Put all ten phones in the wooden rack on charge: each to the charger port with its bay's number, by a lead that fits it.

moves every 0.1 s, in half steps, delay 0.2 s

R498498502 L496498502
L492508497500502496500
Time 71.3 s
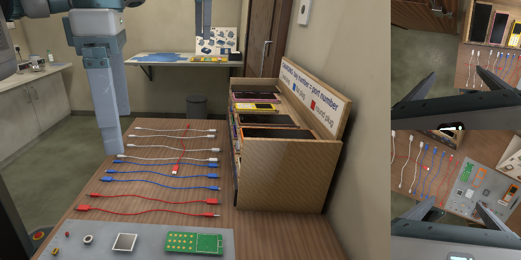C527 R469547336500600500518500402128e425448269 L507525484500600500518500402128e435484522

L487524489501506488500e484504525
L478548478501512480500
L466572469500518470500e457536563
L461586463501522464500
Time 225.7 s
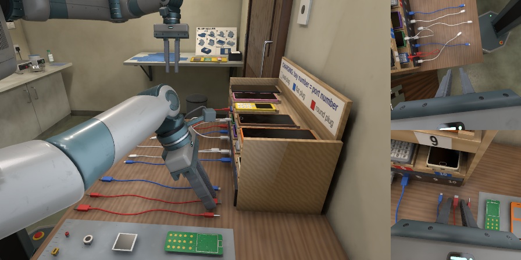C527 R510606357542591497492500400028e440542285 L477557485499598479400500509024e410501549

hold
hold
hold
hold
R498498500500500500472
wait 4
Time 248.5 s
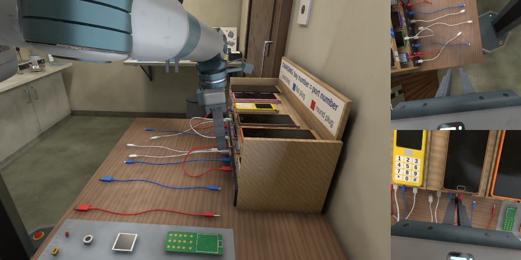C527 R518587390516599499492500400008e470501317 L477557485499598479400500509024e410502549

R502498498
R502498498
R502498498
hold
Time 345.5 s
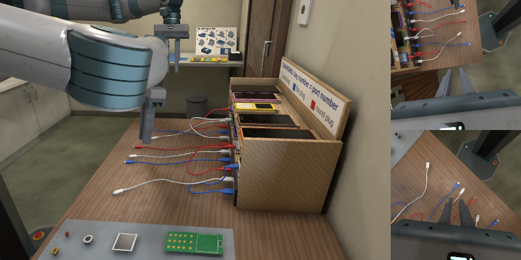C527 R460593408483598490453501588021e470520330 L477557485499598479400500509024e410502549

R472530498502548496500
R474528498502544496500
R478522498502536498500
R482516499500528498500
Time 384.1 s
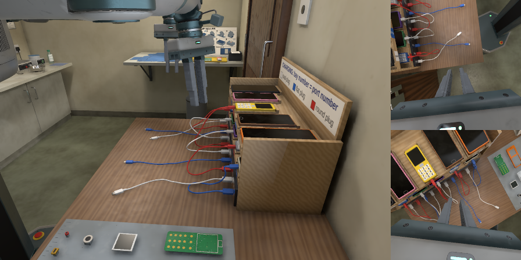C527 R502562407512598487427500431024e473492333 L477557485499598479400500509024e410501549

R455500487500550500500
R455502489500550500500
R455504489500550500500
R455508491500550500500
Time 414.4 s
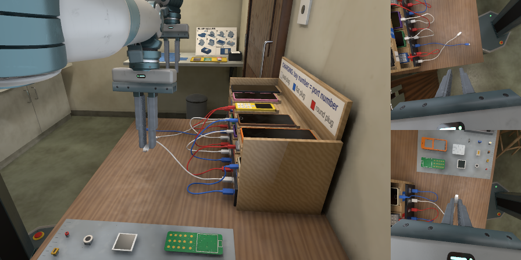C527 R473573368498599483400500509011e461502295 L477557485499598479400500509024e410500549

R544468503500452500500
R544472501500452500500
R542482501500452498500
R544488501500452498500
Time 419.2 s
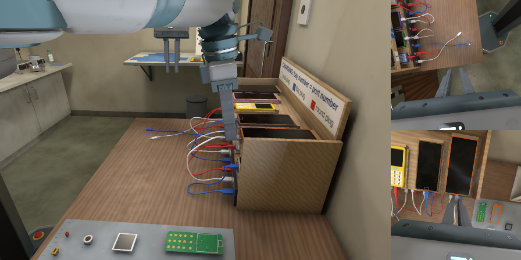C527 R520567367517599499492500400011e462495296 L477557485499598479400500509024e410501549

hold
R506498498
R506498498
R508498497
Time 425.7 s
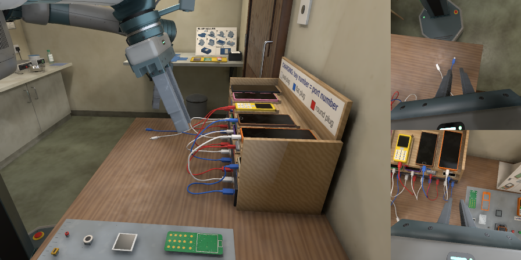C527 R494555357535594497492500400023e448491276 L462585458483598497484500599024e426515531

R452496470 L483560489500544500500
R454496470498500494500 L485558489498542498500
R462496475 L487548491498534498500
R467498480498500496500 L490538495500526498500
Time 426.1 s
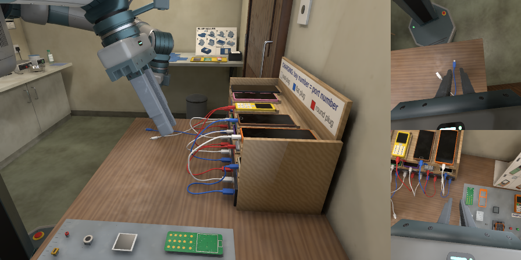C527 R486555352539592497492500400023e443491271 L459594456482598502509500600024e428519527

R479498488 L492522497500516500500
L496512500
hold
hold
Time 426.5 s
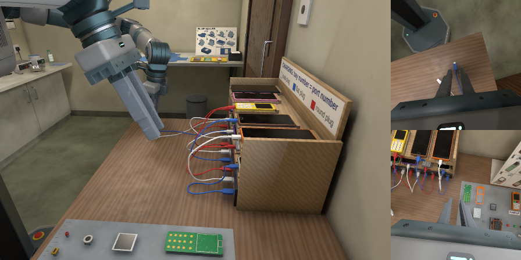C527 R481555348541591497493500400023e439491267 L458601455483599504525500597024e428522525

hold
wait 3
R498496504
hold
hold
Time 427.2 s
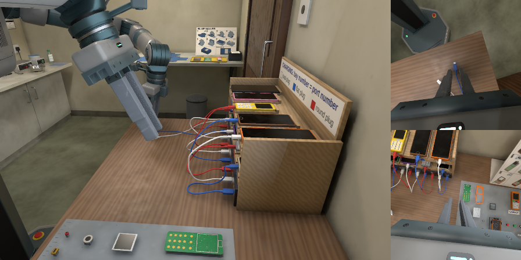C527 R481555348541591497492500400023e439491267 L458601455483598504526500596024e428523525

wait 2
R496498502 L496500500
L492502501
L490506501
L490510503
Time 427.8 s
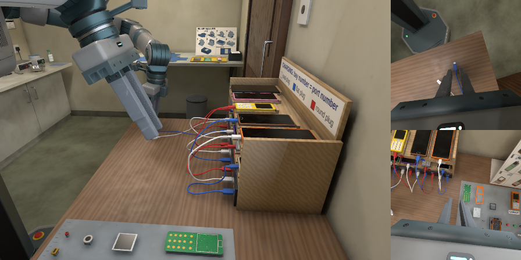C527 R481554348541591497492500400023e439491267 L458601455483598504526500596024e428523525

L490512503500498500500
L492512503
L492512503
L494512504
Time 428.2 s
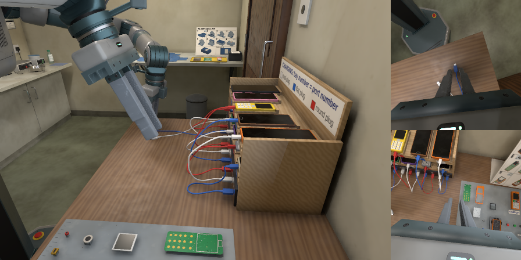C527 R481554348541591497492500400023e439491267 L456603455483598504526500597024e428524525

L496510504
L498508502
hold
L498504500
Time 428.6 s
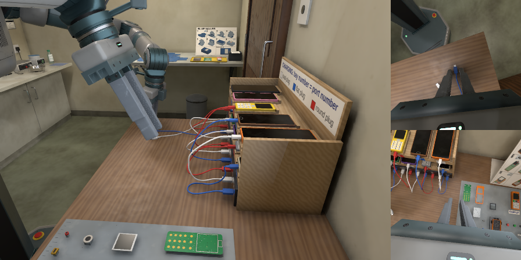C527 R481554348541591497492500400023e439491267 L456605455483598504526500597024e427525526

hold
hold
L496500500
L496502500
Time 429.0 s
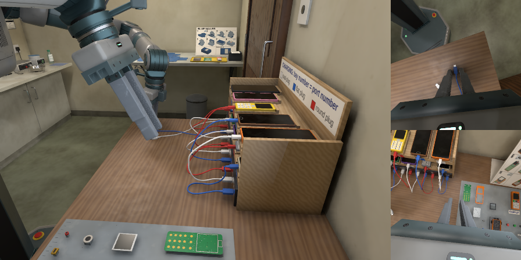C527 R481554348541591497492500400023e439491267 L456606455483598504526500597024e427525525

hold
hold
L498500502
L498502502
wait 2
L498498502
hold
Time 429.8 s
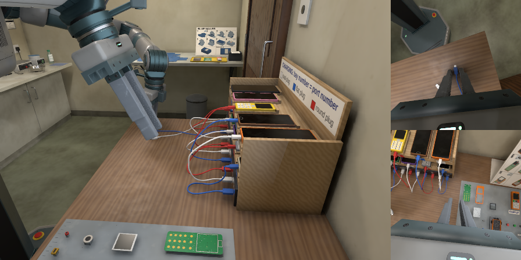C527 R481554348541591497492500400023e439491267 L456606455483598504526500597024e427526525

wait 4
L498498500500500500476
hold
hold
hold
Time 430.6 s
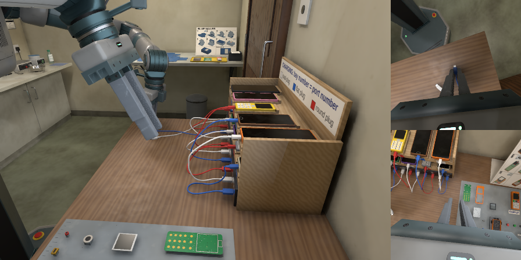C527 R481554348541591497492500400023e439491267 L456606455483598504526500597011e427526525

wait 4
L502484500500494498500
L506466500500486498500
L510452499500474500500
L514444497500464500500
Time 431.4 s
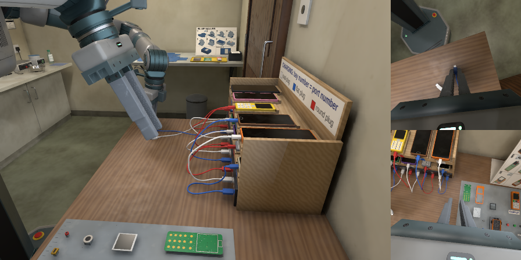C527 R481554348541591497492500400023e439491267 L456605455483598504524500597011e427525525

L516444495500458500500
L521444494500454500500
L523446492500452500500
L523448490500450500500
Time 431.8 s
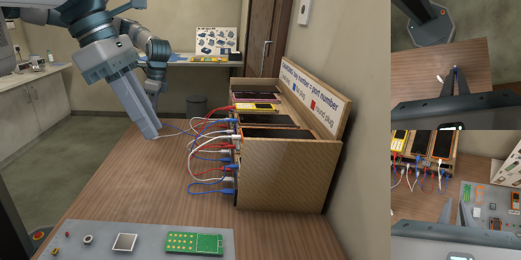C527 R481554348541591497492500400023e439491267 L458597454483599501506500600011e427522526

L523452490500450500500
L521454488498450500500
L523456488500450500500
L523458488500450500500
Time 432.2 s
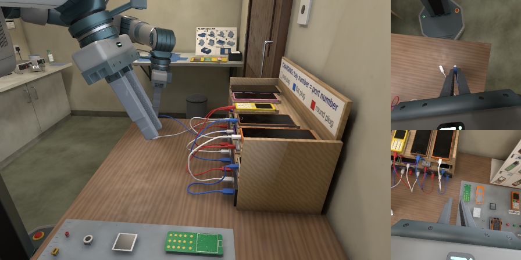C527 R481554348541591497492500400023e439491267 L462589452483599497480500598011e428520526

L525460488500450500500
L525462488500450500500
L527462488500450500500
L527462490500450500500
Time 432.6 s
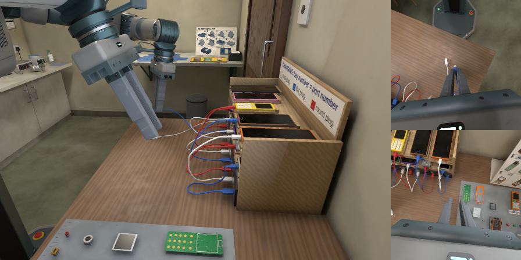C527 R481554348541591497492500400023e439491267 L466583450485598492454500589011e429517526

L529462490500450498500e508480497
L531460490500450498500
L533460490500450498500
L535460491498450500500
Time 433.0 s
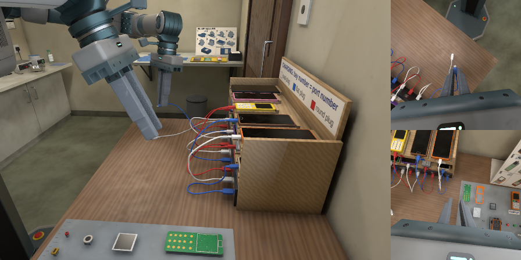C527 R481554348541591497492500400023e439491267 L471578448487599488432500573011e430515526

L537462491498450500500
L537462491500450500500
L537466491500450500500
L537468493500452500500
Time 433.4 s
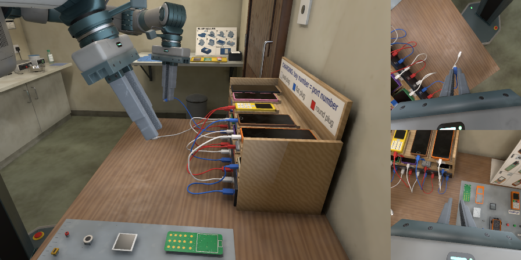C527 R481554348541591497492500400023e439491267 L476572447491598485415500552011e431512525

L537472493500450498500
L537476491500450498500
L537480491500450498500
L539484491500450500500
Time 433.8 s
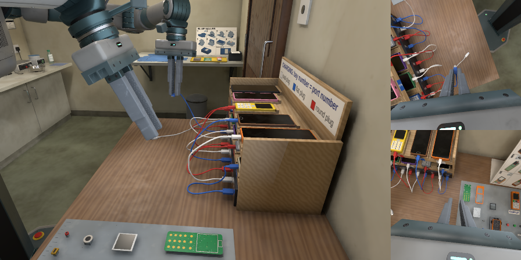C527 R481554348541591497492500400023e439491267 L483567445495599483404500528011e433510523

L539490491500450500500
L539494491500450500500e513494481
L537498493500450498500
L535498493500450498500
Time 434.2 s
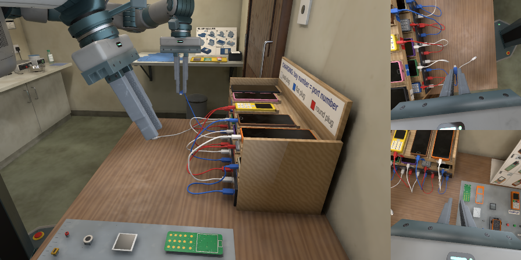C527 R481554348541591497492500400023e439491267 L489565443500599483400500501011e435509521

L535500493500450498500
L533500494500450500500
L533500494500450500500
L533500494500450500500
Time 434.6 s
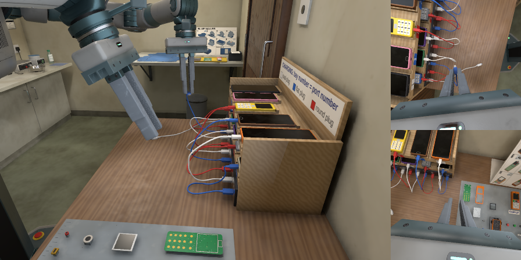C527 R481554348541591497492500400023e439491267 L495565442505599484403500474011e437508518

L533500492500450498500
L533498492500450498500
L533498492500450498500
L533498492498452498500
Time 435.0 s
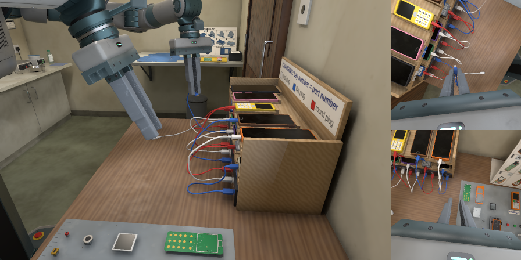C527 R481554348541591497492500400023e439491267 L500565441509599486414500449011e438509515

L533498492500450498500e514494471
L535500495500450500500
L535500493500450500500
L535500493500450500500
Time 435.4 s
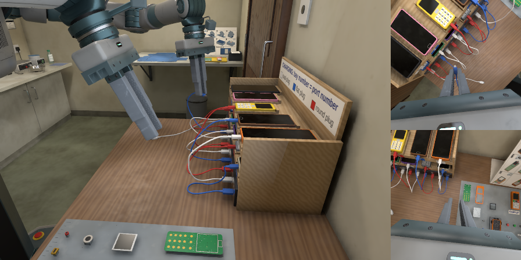C527 R481554348541591497492500400023e439491267 L506566439513599489430501428011e440509511

L537498491500450498500
L539498491500450498500
L539498491498450498500
L539500491498452498500
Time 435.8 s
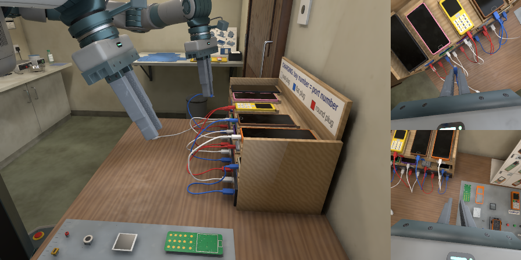C527 R481554348541591497492500400023e439491267 L512566438515599492452500412011e443508506

L537500493498454498500
L533500492500458500500
L526498496500464500500
L522498498500472500500
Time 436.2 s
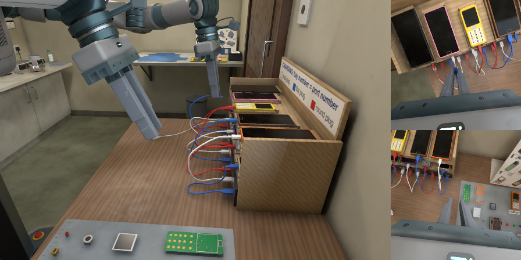C527 R481554348541591497492500400023e439491267 L518566436517598496476500403011e445508499

L518498499500482498500
L516500499
L514500499
L510500501
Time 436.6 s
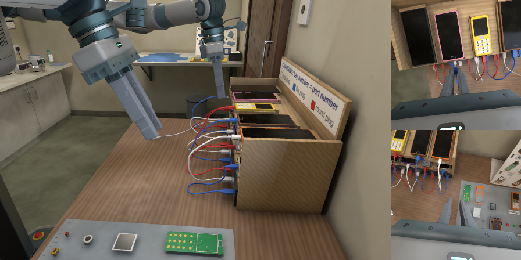C527 R481554348541591497492500400023e439491267 L522566436517599498491500400011e447508494

L506498500
L502498500500500500500
hold
hold
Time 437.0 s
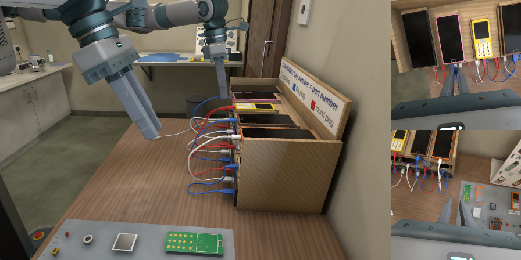C527 R481554348541591497492500400023e439491267 L524567435517598499491500400011e447508493

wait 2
L500496504
L502496504
L504496504
hold
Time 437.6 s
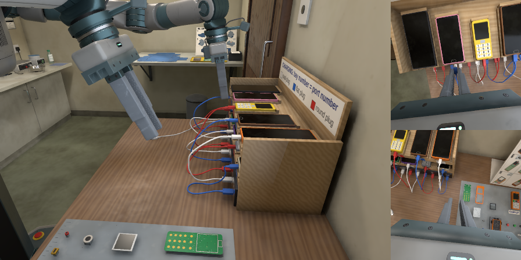C527 R481554348541591497492500400023e439491267 L525567435517598499491500400011e448507492

L504498502
hold
L502498500
L502498500
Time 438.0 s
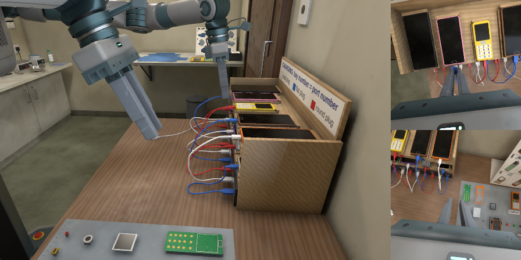C527 R481554348541591497492500400023e439491267 L526566436517599499492500400011e448507491

hold
L502496500
L502496502
hold
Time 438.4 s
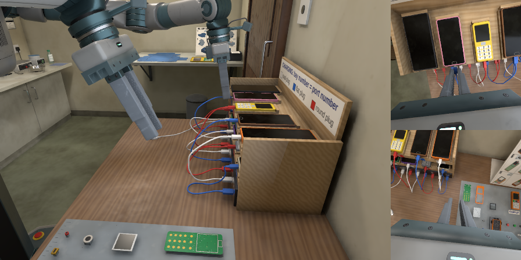C527 R481554348541591497492500400023e439491267 L526567435517599499492500400011e448507491

L502498502
hold
L504498502
hold
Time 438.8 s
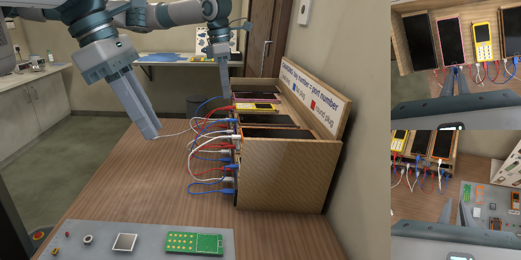C527 R481554348541591497492500400023e439491267 L526567435517599499491500400011e448507490

L504496502
L506496500
hold
L506496500
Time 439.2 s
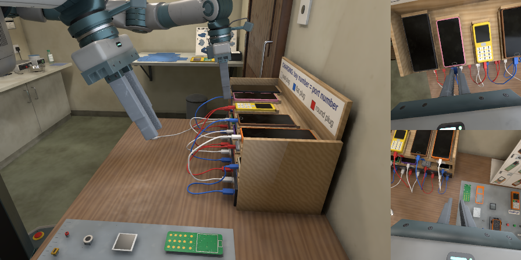C527 R481554348541591497492500400023e439491267 L527567435516599499491500400011e448507490

L506496500
L508496501
L508498501
hold
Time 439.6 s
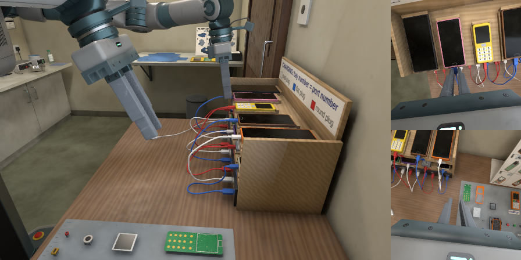C527 R481554348541591497492500400023e439491267 L527566435516599499491500400011e449507489

L506498500
hold
L508498501
L508496501
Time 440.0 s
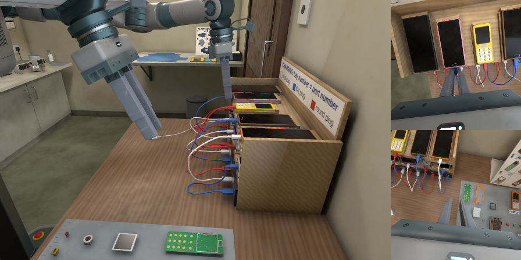C527 R481554348541591497492500400023e439491267 L528567435516599499492500400011e449507488

L510496501
L500498502500500498500
hold
hold
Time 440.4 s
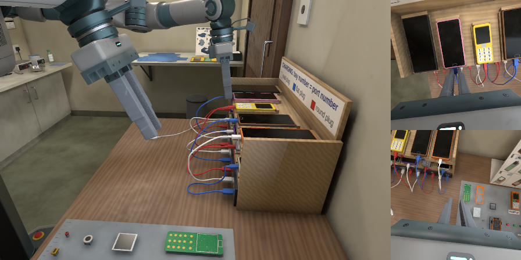C527 R481554348541591497492500400023e439491267 L528567435515599499492500400011e449507487

hold
hold
hold
L498496500498500496500
L496496500
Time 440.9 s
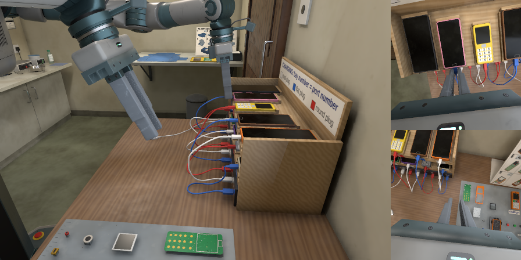C527 R481554348541591497492500400023e439491267 L528567435516599499492500400011e449507488

hold
L494496502
hold
hold
